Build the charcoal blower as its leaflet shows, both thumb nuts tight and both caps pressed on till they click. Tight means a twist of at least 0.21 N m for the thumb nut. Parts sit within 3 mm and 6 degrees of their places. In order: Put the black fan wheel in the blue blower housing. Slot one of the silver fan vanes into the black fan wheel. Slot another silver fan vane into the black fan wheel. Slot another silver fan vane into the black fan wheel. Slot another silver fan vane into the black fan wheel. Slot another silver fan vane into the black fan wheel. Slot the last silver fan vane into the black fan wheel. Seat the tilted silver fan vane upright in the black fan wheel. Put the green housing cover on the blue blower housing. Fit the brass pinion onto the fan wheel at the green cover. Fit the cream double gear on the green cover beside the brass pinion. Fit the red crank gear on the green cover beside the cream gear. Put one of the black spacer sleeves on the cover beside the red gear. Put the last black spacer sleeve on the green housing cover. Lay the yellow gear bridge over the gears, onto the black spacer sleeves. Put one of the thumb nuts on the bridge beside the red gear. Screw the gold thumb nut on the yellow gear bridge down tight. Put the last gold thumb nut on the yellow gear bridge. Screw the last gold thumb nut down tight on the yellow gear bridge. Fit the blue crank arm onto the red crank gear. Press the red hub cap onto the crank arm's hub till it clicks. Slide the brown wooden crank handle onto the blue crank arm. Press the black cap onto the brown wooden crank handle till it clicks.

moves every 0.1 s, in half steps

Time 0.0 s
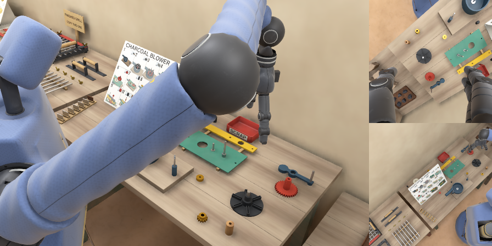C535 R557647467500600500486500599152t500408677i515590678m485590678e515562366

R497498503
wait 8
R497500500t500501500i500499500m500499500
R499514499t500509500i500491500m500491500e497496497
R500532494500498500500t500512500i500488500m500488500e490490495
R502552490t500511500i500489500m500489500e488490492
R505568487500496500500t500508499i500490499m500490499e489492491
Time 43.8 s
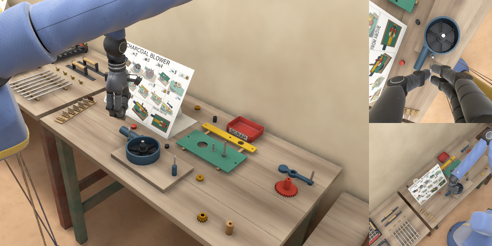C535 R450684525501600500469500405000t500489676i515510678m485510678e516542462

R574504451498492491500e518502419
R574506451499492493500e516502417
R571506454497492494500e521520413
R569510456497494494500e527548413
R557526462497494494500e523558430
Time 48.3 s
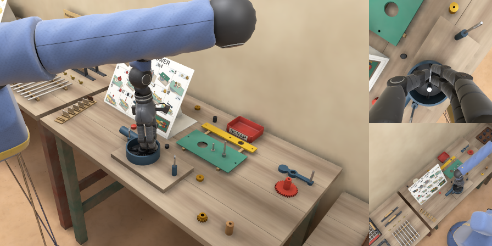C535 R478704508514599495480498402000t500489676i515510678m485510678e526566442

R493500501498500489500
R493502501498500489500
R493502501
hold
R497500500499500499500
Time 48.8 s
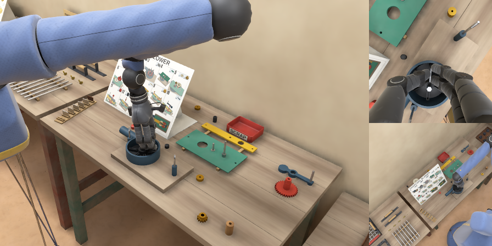C535 R477705508520598494480498402000t500489676i515510678m485509678e524565450

Rt500506497i500492496m500493497
R499500501
hold
hold
R499496499499500499500
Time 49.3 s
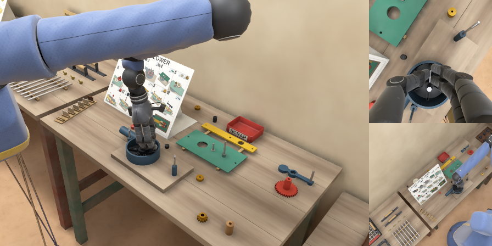C535 R477705508520598493480497402000t500489676i515510678m485509678e524565450

R499494499496500498500
R500494500496500496500
R501496501497500494500i500494498
R501498499499500493500
R501498499498500491500
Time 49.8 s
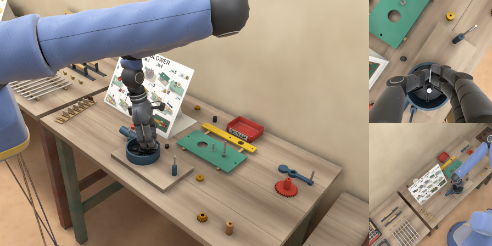C535 R478704508523597491480496402000t500489676i515510678m485509678e523564454

R499500499
R497504500
R497506500499500499500
R497504500500500497500
R496500501
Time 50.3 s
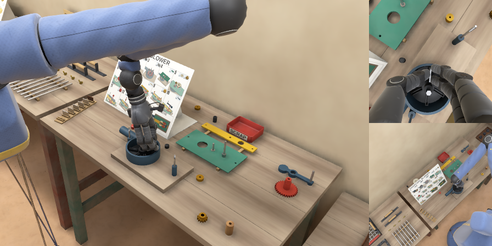C535 R478706508527596490480496402000t500489676i515510678m485509678e523565458

hold
hold
R497498500
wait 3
R496498501
R494498503
R493498501
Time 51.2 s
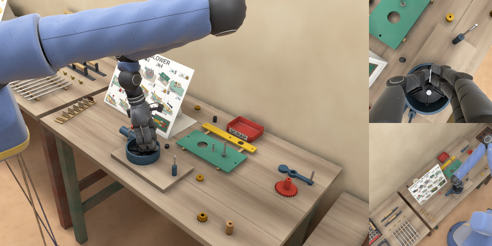C535 R478706508527596490480496402000t500489676i515510678m485509678e523565459

R493498501
hold
hold
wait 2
R496500501
Rt500506498i500493497
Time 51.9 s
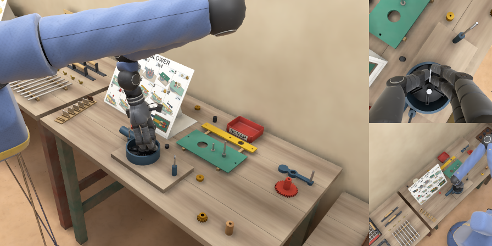C535 R477706508527596490480496402000t500489676i515510678m485509678e522566460

R499500501
R497498500
R497496500
hold
hold
hold
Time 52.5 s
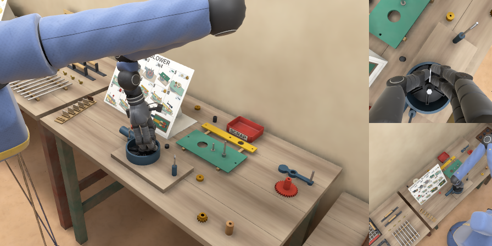C535 R477706508527596490480496402000t500489676i515510678m485509678e522566460

hold
Re499492499
R497496500e497484503
R497496500e497488500
hold
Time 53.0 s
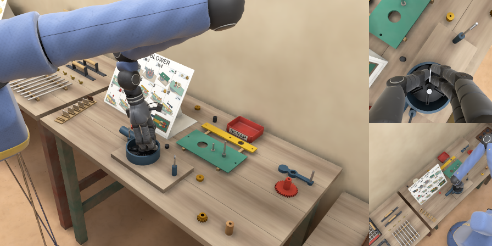C535 R477706508527596490480496402000t500489676i515510678m485509678e522563461

hold
R497496500
hold
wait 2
R497500500
hold
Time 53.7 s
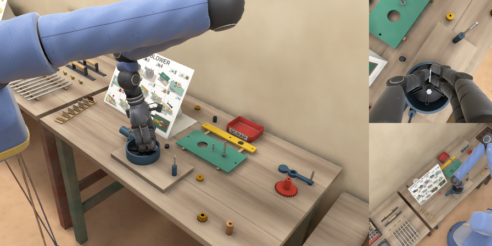C535 R477706508527596490480496402000t500489676i515510678m485509678e522563461

R497500500
R497498500
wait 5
R496498501499500499500
hold
R494498503499500496500
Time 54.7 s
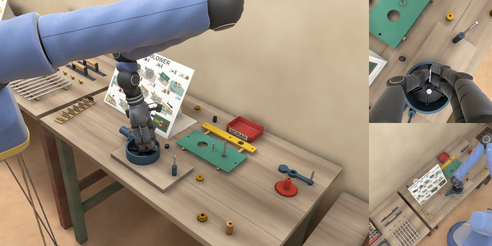C535 R477706508528595490480495402000t500489676i515510678m485509678e521563462

hold
R496498501500500497500
R496498501500500497500
hold
hold
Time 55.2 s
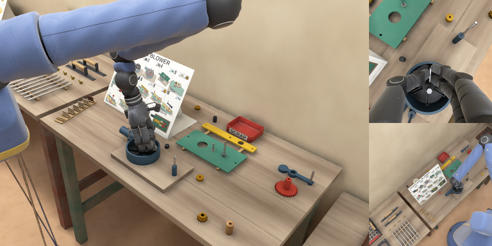C535 R477706508530595490480496402000t500489676i515510678m485509678e520563466

hold
R496498501
hold
R496500501
hold
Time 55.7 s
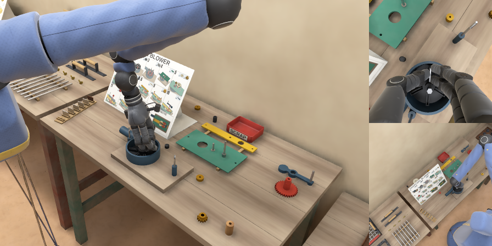C535 R477707509531595489480496402000t500489676i515509678m485509678e520563466

R494502500
hold
R497496500
hold
R496496501
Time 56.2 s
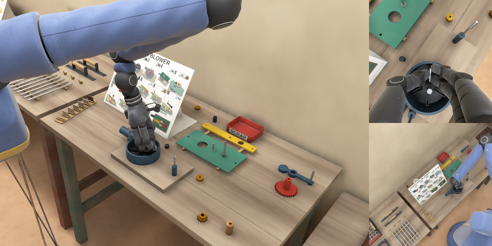C535 R477707508531595490480496402000t500488676i515509678m485509678e520564466

hold
hold
hold
R497496500500500503500
R497494500500502506500
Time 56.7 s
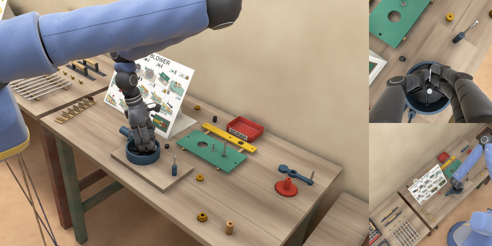C535 R477707508529595489480495402000t500488676i515509678m485509678e521564465

R499494499500502508500
R499494499501502510500
R499496499502500509500
R499496499502500509500
R499496499502500509500
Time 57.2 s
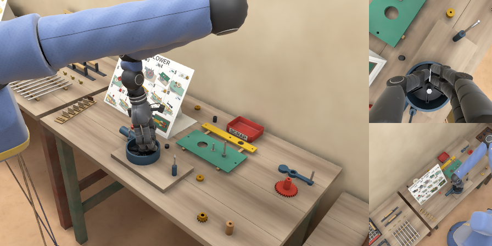C535 R477706508522597490479495402000t500488676i515509678m485509678e523564456

R500494500502500509500
R500494500502500509500
R500496500502500509500
hold
hold
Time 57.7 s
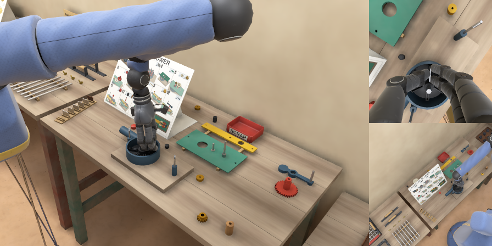C535 R477706508516598492480495402000t500488676i515509678m485509678e525564448

hold
hold
hold
hold
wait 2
R496498498
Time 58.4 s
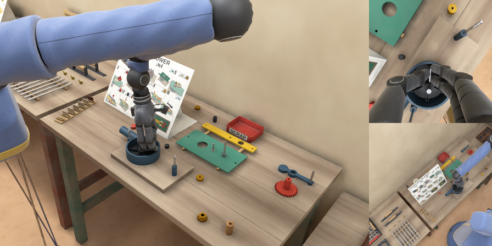C535 R477706508516598492480495402000t500488676i515509678m485509678e525564448

hold
hold
hold
hold
R499498501
R499500501
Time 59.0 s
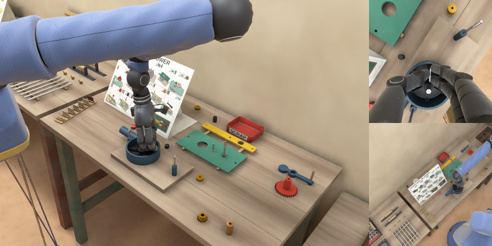C535 R477706508516598492480495402000t500488676i515509678m485509678e525565448

hold
hold
Rt500508497i500495498
hold
hold
hold
hold
R497496500
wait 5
R497498503
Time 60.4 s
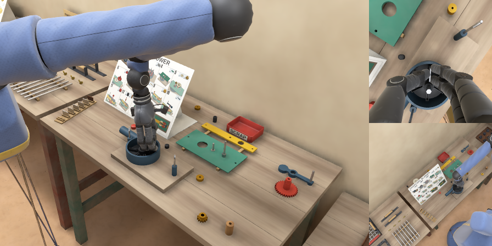C535 R477706508516598492480495402000t500489676i515509678m485509678e525565448

R497498503499502499500
hold
hold
hold
hold
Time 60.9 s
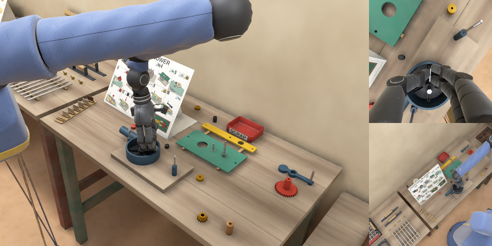C535 R477706508516598491479495402000t500489676i515509678m485509678e524565449

hold
R497474500
R499450501
R499432501e494452473
R494426503e493448474
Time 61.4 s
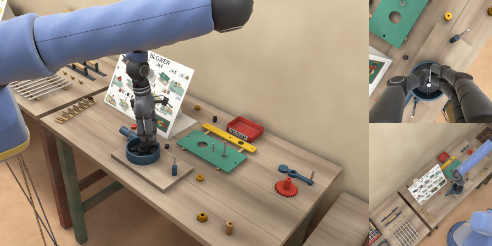C535 R478696508516598492479495402000t500489676i515510678m485509678e524558446

R483426508e491450487
R471434516500502503500e489456499
R455452528503506506500
R442472540504508507500
R429488546504510507500
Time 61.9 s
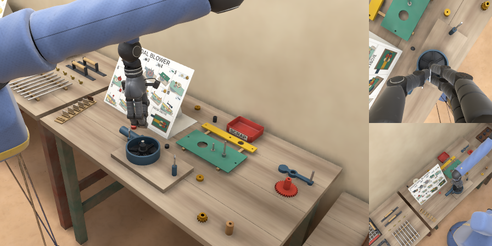C535 R469684514513599493476497403000t500489676i515510678m485509678e521549449

R420494549505510509500e490506558
R417496551507510510500e489506556
R416496550507510510500
R416498550507510510500
R417500551505508509500
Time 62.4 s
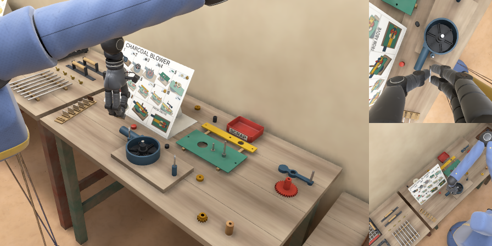C535 R446683528504600498466499406000t500489676i515510678m485509678e517550467

R417500551505508509500e481514566
R416500550504508507500e476510571
R416504550503508503500e468512583
R416510547500506500500e457516596
R414512548497504500500e450516600
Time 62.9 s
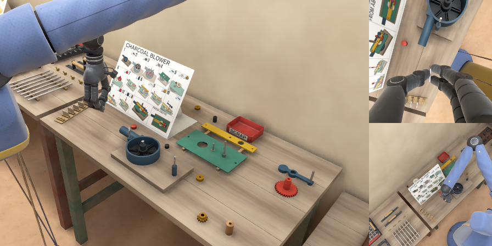C535 R424685541501600498460499408000t500489676i515510678m485509678e508552491

R414514546496504498500
R416514544497506497500
R416514544499506499500
R414514546497506500500
R414514546497504500500e433518580
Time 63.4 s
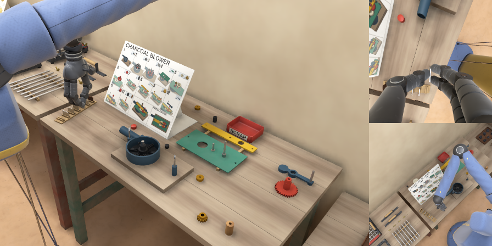C535 R404689552502600495456497410000t500489676i515510678m485509678e491557517

R414514546499504499500
R414514546499504499500
R416516544497506497500
R420520543497506497500
R430530536
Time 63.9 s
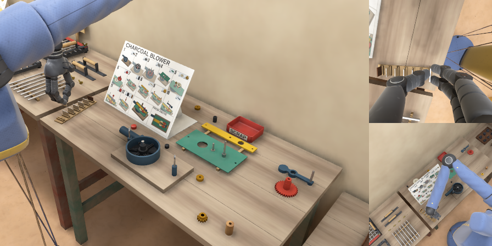C535 R383694564504600492452495413000t500489676i515510678m485509678e471563538

R445540529500502500500
R467552517500502500500e468540530
R485558508e484540518
R496550501
R499536499
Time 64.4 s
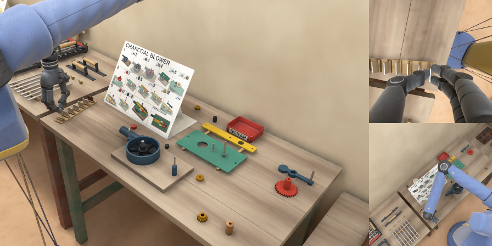C535 R375708568504599491451494413000t500489676i515510678m485509678e462573545

R499518499
hold
R499498499
hold
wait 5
R499500499
